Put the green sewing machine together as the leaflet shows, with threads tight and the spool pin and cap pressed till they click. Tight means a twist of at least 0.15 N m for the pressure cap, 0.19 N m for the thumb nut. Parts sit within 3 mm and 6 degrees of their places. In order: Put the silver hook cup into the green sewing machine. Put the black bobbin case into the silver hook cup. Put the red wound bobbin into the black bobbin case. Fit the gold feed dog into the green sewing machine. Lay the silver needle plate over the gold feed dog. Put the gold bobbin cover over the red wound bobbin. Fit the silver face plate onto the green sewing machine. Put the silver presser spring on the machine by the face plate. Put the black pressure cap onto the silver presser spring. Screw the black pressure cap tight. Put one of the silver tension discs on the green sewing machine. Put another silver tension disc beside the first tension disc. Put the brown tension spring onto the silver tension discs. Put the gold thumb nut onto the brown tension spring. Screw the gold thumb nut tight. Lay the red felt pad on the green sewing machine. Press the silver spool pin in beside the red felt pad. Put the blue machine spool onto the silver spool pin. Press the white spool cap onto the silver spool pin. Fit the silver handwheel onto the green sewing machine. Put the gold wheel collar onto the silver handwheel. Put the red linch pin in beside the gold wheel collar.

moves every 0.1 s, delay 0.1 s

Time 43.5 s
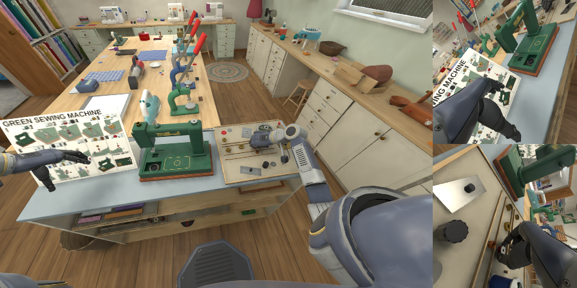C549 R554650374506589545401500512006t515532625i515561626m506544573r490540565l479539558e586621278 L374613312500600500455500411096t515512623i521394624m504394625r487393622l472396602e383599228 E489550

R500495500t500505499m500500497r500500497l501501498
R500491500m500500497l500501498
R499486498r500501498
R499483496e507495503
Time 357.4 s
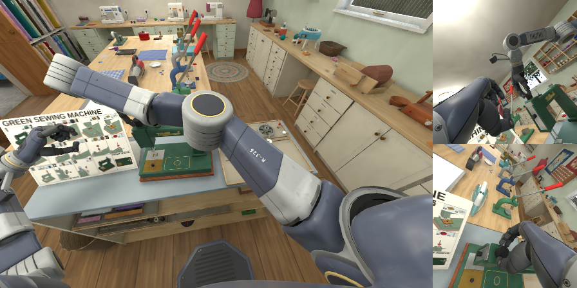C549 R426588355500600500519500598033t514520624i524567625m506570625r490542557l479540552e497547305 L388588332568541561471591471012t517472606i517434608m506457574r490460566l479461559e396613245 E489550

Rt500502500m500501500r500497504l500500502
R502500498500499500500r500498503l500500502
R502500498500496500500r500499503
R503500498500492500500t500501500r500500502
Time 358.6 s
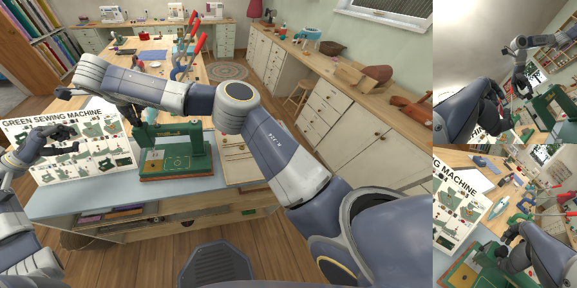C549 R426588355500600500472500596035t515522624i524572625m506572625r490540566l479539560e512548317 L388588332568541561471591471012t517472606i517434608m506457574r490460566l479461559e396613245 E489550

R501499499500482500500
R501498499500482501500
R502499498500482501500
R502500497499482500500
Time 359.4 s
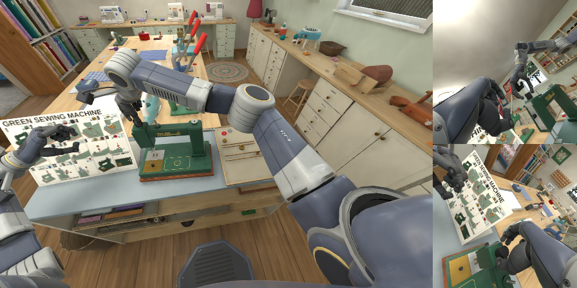C549 R426588354500600500425500566035t515522624i524572625m506572625r490540566l479539560e522552323 L388588332568541561471591471012t517472606i517434608m506457574r490460566l479461559e396613245 E489550

R502498499500481500500
R502499498500481500500
R502500498500482500500
R502500498500482500500
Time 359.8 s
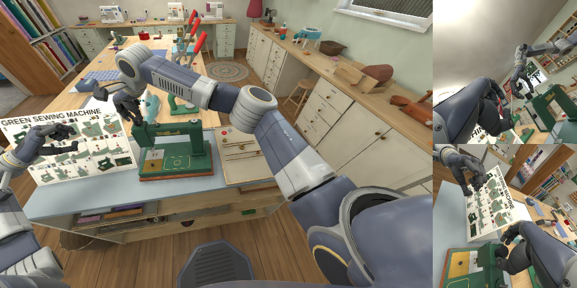C549 R426587354500600500409500542035t515522624i524572625m506572625r490540566l479539560e523555324 L388587332568541561471591471012t517472606i517434608m506457574r490460566l479461559e395612245 E489550

R502499499500482500500
R502499499500481500500
R502500499500481500500
R502500499500483501500
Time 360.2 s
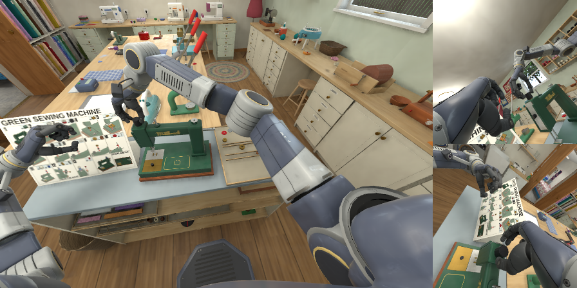C549 R427587354500600500401500511035t515522624i524572625m506572625r490540566l479539560e519557322 L388587332568541561471591471012t517472606i517434608m506457574r490460566l479461559e395612245 E489550

R502499498500486501500
R502499499501490500500
R502499498501495500500
hold
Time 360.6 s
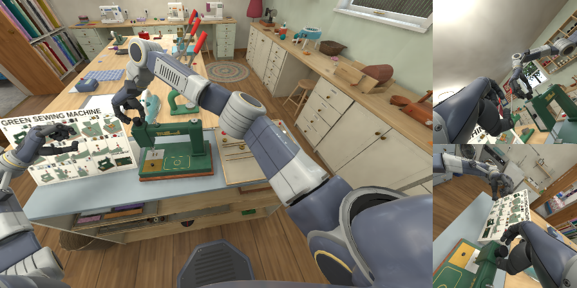C549 R427587354500600500400500493035t515522624i524572625m506572625r490540566l479539560e516556320 L388587332568541561471591471012t517472606i517434608m506457574r490460566l479461559e395612245 E489550

R502500499500500500500
Re498495499
hold
hold
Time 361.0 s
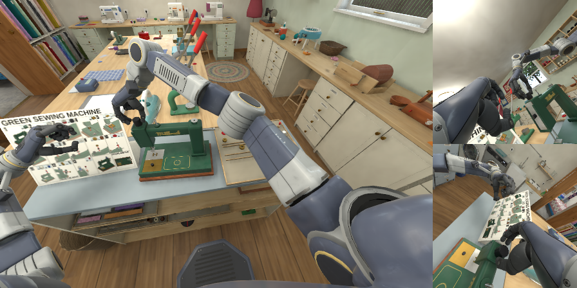C549 R427588354500600500400500492035t515522624i524572625m506572625r490540566l479539560e516556320 L388588332568541561471591471012t517472606i517434608m506457574r490460566l479461559e396612245 E489550

Rt500505500i500496500m500495500
hold
Ri500496500m500495500
Rt500499500i500496500m500494500
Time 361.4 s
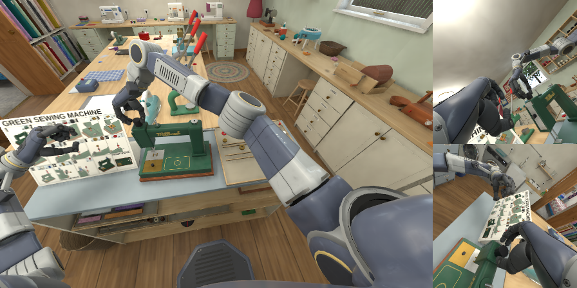C549 R427588354500600500400500492030t515524624i524569625m506568626r490540566l479539560e516556321 L388588332568541561471591471012t517472606i517434608m506457574r490460566l479461559e396613245 E489550

Ri500496500m500495500
Ri500496500m500494500
Ri500496500m500499500
Ri500496500
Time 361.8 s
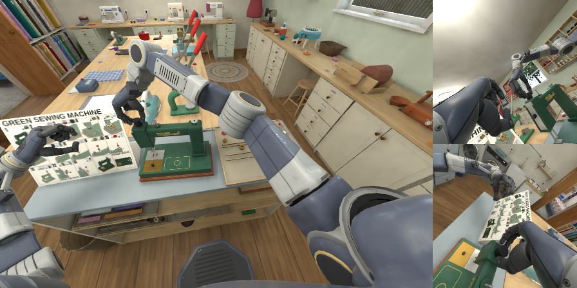C549 R427588354500600500400500492025t515523624i524564625m507563626r490540566l479539560e516556320 L388588332568541561471591471012t517472606i517434608m506457574r490460566l479461559e396613245 E489550

Ri500496500
Ri500495500
Ri500495500
Rt500507499i499498499m500496498l500500499
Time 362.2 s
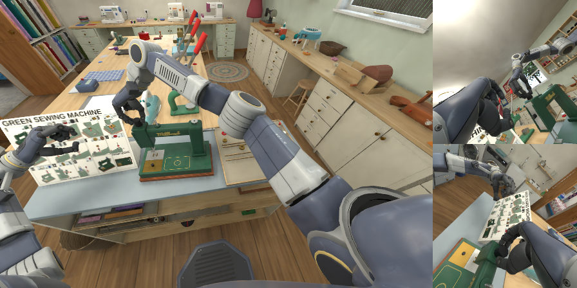C549 R427588354500600500400500492024t515523624i524560626m507563626r490540566l479539560e516556320 L388588332568541561471591471012t517472606i517434608m506457574r490460566l479461559e396613245 E489550

Rt501516497i498495498m499492497r500500497l500500497
Rt502522494i498491496m499489496l501500497
Rm499490496r500500497
R502499499500501500500t502520494i498489496m500489496r500500497l501501498
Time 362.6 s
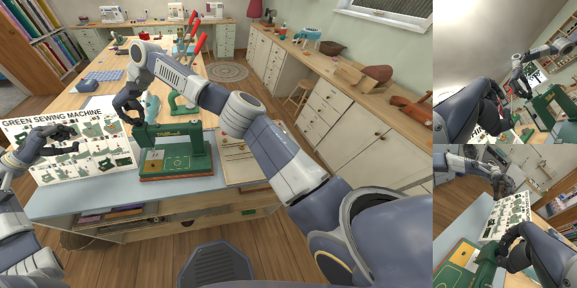C549 R427588354500600500400500492019t515526624i524559625m506562625r490540563l479539557e516556321 L388588332568541561471591471012t517472606i517434608m506457574r490460566l479461559e396613245 E489550

R502499498500504500500l501500498
R502499498500509500500r500500497l500500498
R502499499500514500500r500500497l500500498
R501499499500517500500
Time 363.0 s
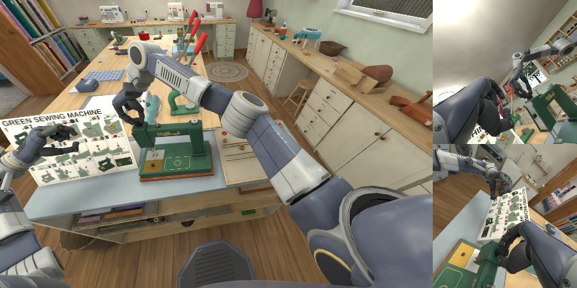C549 R427588354500600500400500502020t514526624i524559625m506562626r490540561l479540555e519556321 L388588332568541561471591471012t517472606i517434608m506457574r490460566l479461559e396613245 E489550

R501499499500518500500r500501497l500501498
R501499499500518500500
R502499499500518500500
R502499499500519500500r500501499l500501498
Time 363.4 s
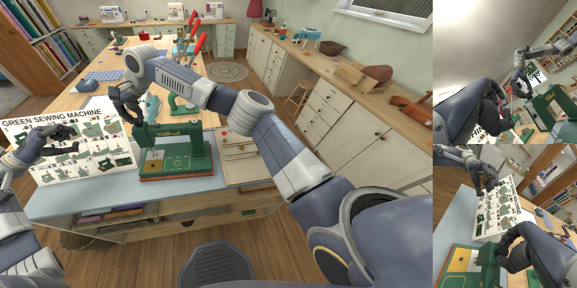C549 R426588354500600500405500532019t514526624i523559625m506562626r490541557l479541552e523556323 L388588332568541561471591471012t517472606i517434608m506457574r490460566l479461559e396613245 E489550

R502499499500519500500
R501499499500518500500e499492498
R501499499500518500500i499490497m499489495r499501499e496491498
R501498499500519500500e494493497
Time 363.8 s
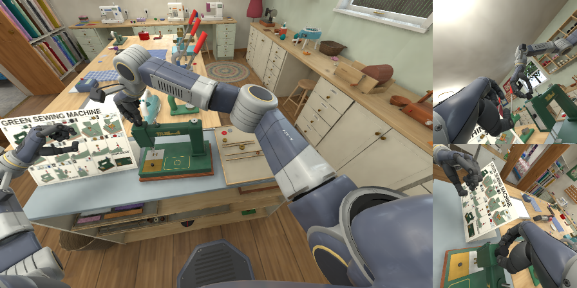C549 R426587354500600500416500554019t514526624i524559625m506562626r490542557l478541551e524553324 L388587332568541561471591471012t517472606i517434608m506457574r490460566l479461559e395612245 E489550

R501499499500519500500e492493496
R501498499500518500500e490493495
R501498500500518500500
R501498500500519500500
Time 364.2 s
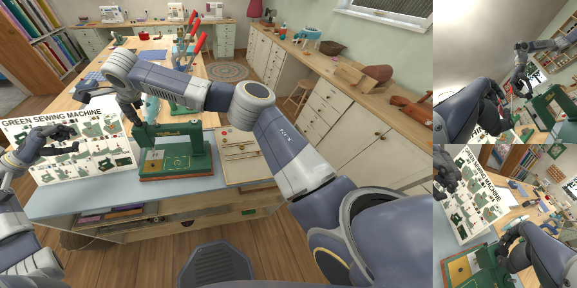C549 R426588355500600500437500578019t514525624i525558625m506561625r490542556l478542551e520551322 L388588332568541561471591471012t517472606i517434608m506457574r490460566l479461559e396613245 E489550

R501498499501519500500t503522493m500489495r500501499
R501499499501518500500t503521494i497492497m500490496
R501499500500518500500t504522493i497491496m500489495
R501499500500518500500t504525493i497490496m499487495
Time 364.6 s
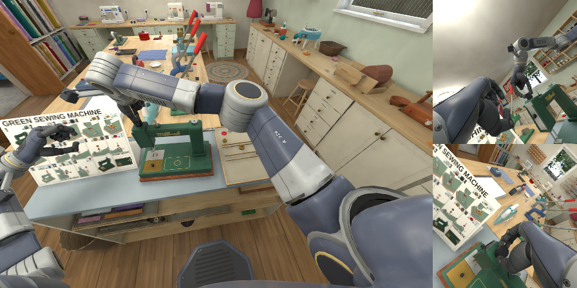C549 R426588355500600500461500592019t513525624i524558625m506561625r490543556l478542551e514549319 L388588332568541561471591471012t517472606i517434608m506457574r490460566l479461559e396613245 E489550

R501499499500518500500t505528491i498488495m499486494
R501499499500519500500t505529490m499486493
R501499500500519500500e479495484
R501499500500518500500
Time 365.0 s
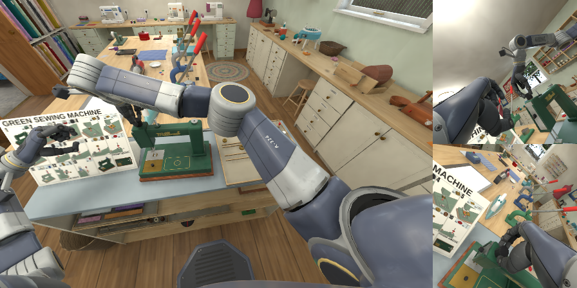C549 R426588355500600500486500599019t513526624i524558625m505561625r490543556l478542551e509548315 L388588332568541561471591471012t517472606i517434608m506457574r490460566l479461559e396613245 E489550

R501499500500518500500
R501499500500517500500
R501499499500514500500
R501499499500510500500
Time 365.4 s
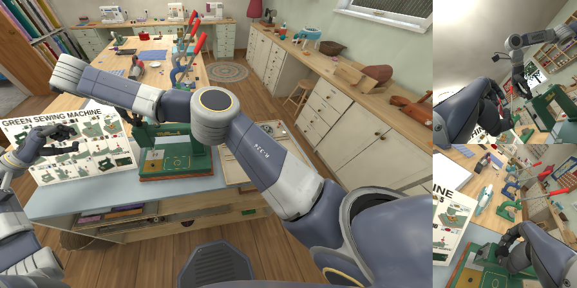C549 R426588356500600500512500599018t513526624i524557625m505561625r490543556l478542551e500547308 L388588332568541561471591471012t517472606i517434608m506457574r490460566l479461559e395612245 E489550

R501499499500505500500
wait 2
Rt505521494i498492497m500490496
Rt501506499i499498499m500497499
Rt500499500i500501500m500501500
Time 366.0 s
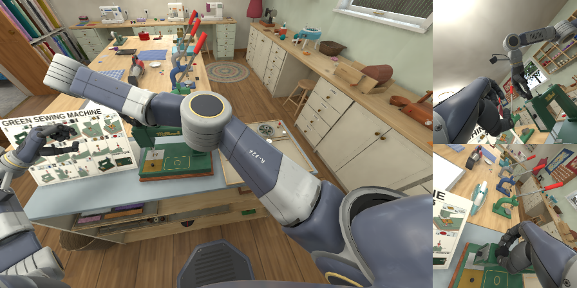C549 R426588355500600500519500598019t513525624i524558625m505562625r490543556l478542551e496547304 L388588332568541561471591471012t517472606i517434608m506457574r490460566l479461559e395612245 E489550

Rt500498500i500502500m500502500
Rt500497500i500503500m500503500
Rt501497500i500505500m500505500r500500501
Rt502495499i500511500m500509499r500499502l500499501
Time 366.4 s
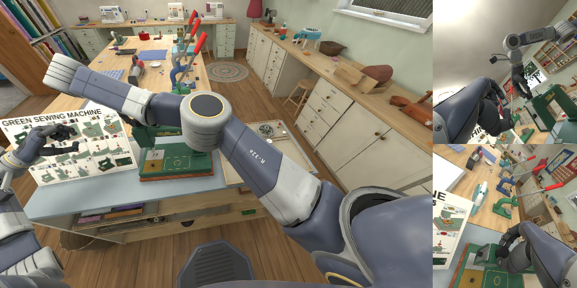C549 R426587355500600500518500598025t512522624i524561625m505564626r490543556l478542551e496547304 L388588332568541561471591471012t517472606i517434608m506457574r490460566l479461559e396613245 E489550

Rt502498500m501507500r500498506l500498505
Rt502501500i500507500m501504500r500499504l500499504
Rr500497505l501499506
R503499498500499500500r500498504
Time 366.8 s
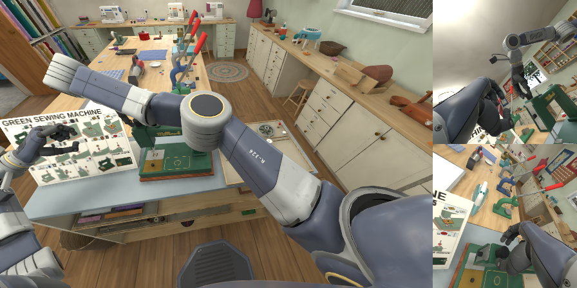C549 R426587355500600500518500598036t515521624i524571625m506572625r490541561l478540555e496547304 L388588332568541561471591471012t517472606i517434608m506457574r490460566l479461559e396613245 E489550

R503500498500496500500l501499504
R503500497500492500500l500500502
R503499498500487500500r500501501
R502499498500483501500r500501501
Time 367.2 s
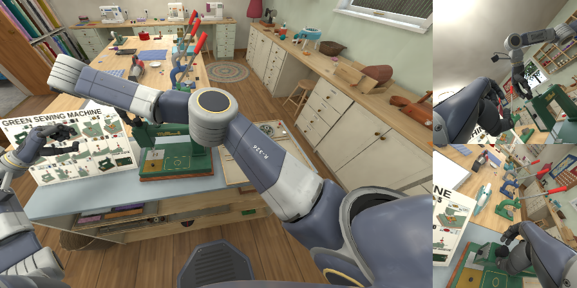C549 R427588355501600500506500600035t515521624i524571625m506572625r490539564l478539559e502547309 L388588332568541561471591471012t517472606i517434608m506457574r490460566l479461559e396613245 E489550

R502499499500481501500r500501501
R501500498500481500500e518499513
R501500498500482500500r500500501
R501499498500482500500
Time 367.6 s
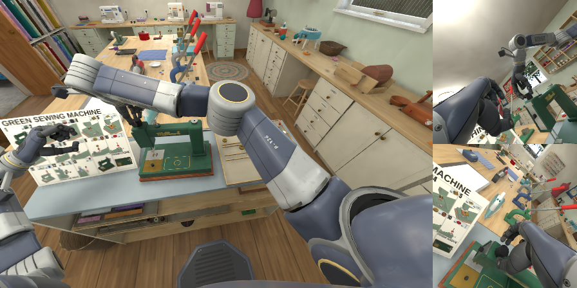C549 R426588355500600500478500598035t515521624i524571625m506572625r490540566l478539559e510547316 L388588332568541561471591471012t517472606i517434608m506457574r490460566l479461559e396613245 E489550

R502499498500482500500
R502499498500482501500
R501499499500481501500
R501500499500481500500
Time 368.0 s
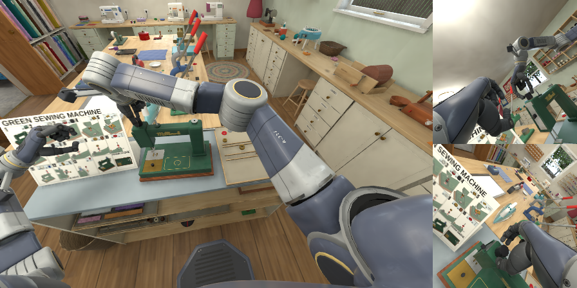C549 R426588355500600500452500588035t515521624i524571625m506572625r490540566l478539559e517549320 L388588332568541561471591471012t517472606i517434608m506457574r490460566l479461559e396613245 E489550

R501499498500482500500
R501499498500482500500
R502499498499482500500e509504504
R502499498499482501500e508504504
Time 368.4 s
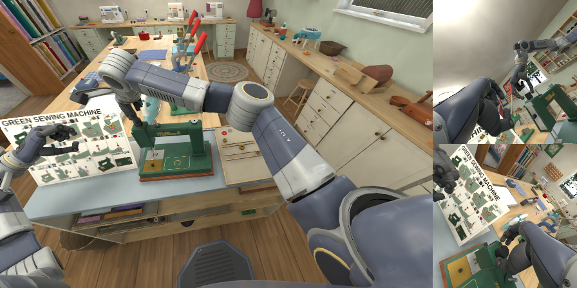C549 R426588354501600500429501571035t515521624i524571625m506572625r490540566l478539559e522552323 L388588332568541561471591471012t517472606i517434608m506457574r490460566l479461559e396613245 E489550

R502499499500482501500
R502500498500482500500
R502499498500482500500
R502499499500481500500
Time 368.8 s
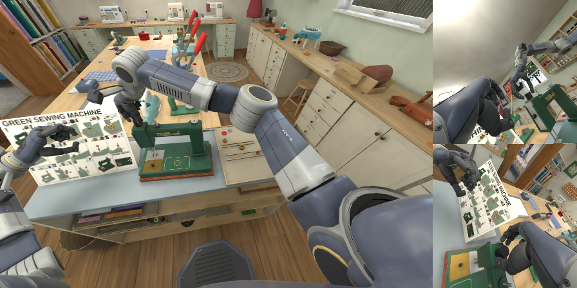C549 R426588354500600500413500549035t515521624i524571625m506572625r490540566l478539559e524555324 L388588332568541561471591471012t517472606i517434608m506457574r490460566l479461559e396613245 E489550

R502499499500481500500
R502500499500482500500
R503500498500482500500
R503500498500481501500
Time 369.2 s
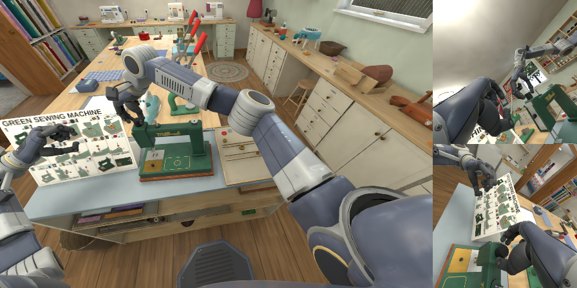C549 R427588354501600500403501522035t515521624i524571625m506572625r490540566l478539559e522557323 L388588332568541561471591471012t517472606i517434608m506457574r490460566l479461559e396613245 E489550

R502500498500481501500
R502499498500483500500
R502499498501486500500
R502499498501490500500
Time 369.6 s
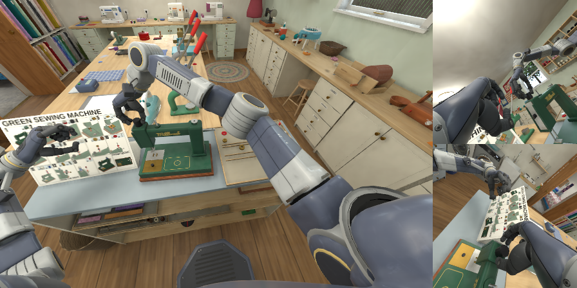C549 R427588354500600500400500499035t515521624i524571625m506572625r490540566l478539559e519558322 L388588332568541561471591471012t517472606i517434608m506457574r490460566l479461559e396613245 E489550

R502499498500495500500
hold
hold
Rt500505500i500496500m500495500
hold
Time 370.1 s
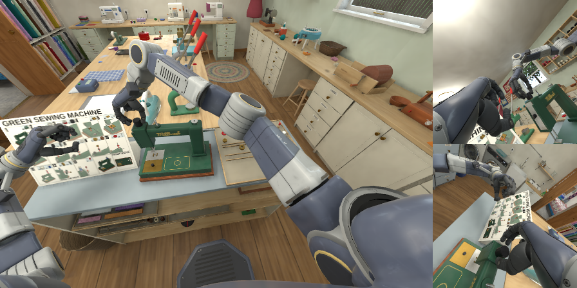C549 R427588354500600500400500492035t515521624i524571625m506572625r490540566l478539559e517557321 L388588332568541561471591471012t517472606i517434608m506457574r490460566l479461559e396613245 E489550

Rm500495500
Rt500504500i500496500m500495500
Rt500499500i500496500m500495500
Rm500495500
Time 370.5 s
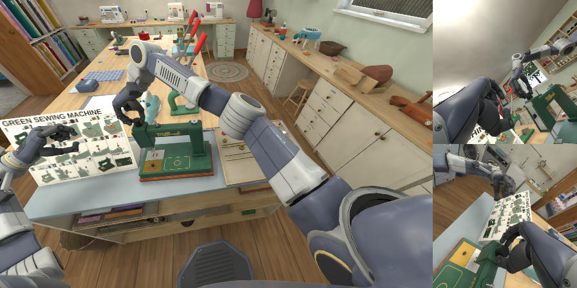C549 R427588354500600500400500492026t515525624i524567625m506566625r490540566l478539559e517557321 L388588332568541561471591471012t517472606i517434608m506457574r490460566l479461559e396613245 E489550

Ri500496501m500500499
Ri500496500m500500499
Ri500495500
Ri500494500
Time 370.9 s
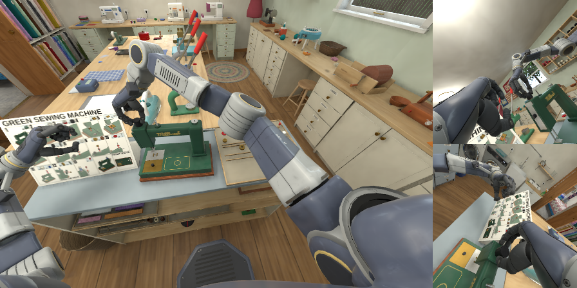C549 R427588354500600500400500492024t515524624i524562626m506564625r490540566l478539559e517557321 L388588332568541561471591471012t517472606i517434608m506457574r490460566l479461559e396613245 E489550

Ri500495500
Rt500502500i499499500
Rt501511498i499496498m500496499r500501498l501500499
Rt501515497i498495497m500494498r500500497l501500497
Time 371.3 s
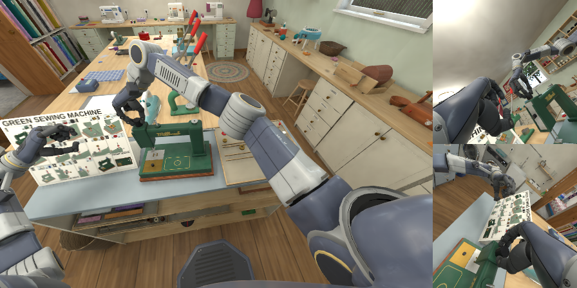C549 R427588354500600500400500492021t515525624i524558626m506564625r490540566l479539559e517557321 L388588332568541561471591471012t517472606i517434608m506457574r490460566l479461559e396613245 E489550

Rt501513497i499494497
R502499499500501500500t501516496i498492497m500492497r500500497
R501499500500504500500t501518495i498490497m499491497r500500497l500500498
R501499500500509500500i498491497l500500498e505498502
